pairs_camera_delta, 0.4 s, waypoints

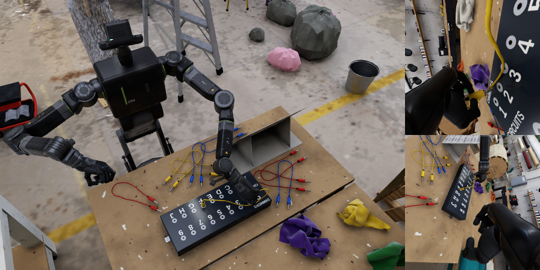R -394 196 1189, 13 89 43, 97 -20 13, 17, tips 17 25 106, 17 69 107, 6 43 74, -10 40 66, -21 39 60. L 245 278 1378, 73 28 62, -24 -75 61, 3, tips 18 -33 107, 19 -58 109, 6 -45 62, -10 -43 56, -22 -42 51. Base. Camera 1365, -3 -64 -77

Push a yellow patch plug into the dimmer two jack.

R: position x=+0 y=+0 z=+0 grip=+1 index index_x=+0 index_y=+0 index_z=+0 middle middle_x=+0 middle_y=+0 middle_z=+0 ring ring_x=+0 ring_y=+0 ring_z=+0 little little_x=-1 little_y=+0 little_z=-1 | L: position x=+0 y=+9 z=+9 rotation rx=+0.5 ry=+0.0 rz=-0.1 grip=-3 thumb thumb_x=+1 thumb_y=-8 thumb_z=-4 index index_x=+1 index_y=+10 index_z=-5 middle middle_x=+0 middle_y=+0 middle_z=+0 ring ring_x=+0 ring_y=+0 ring_z=+0 little little_x=+1 little_y=+0 little_z=+0 | base forward=+0 left=+0 turn_left=+0.0
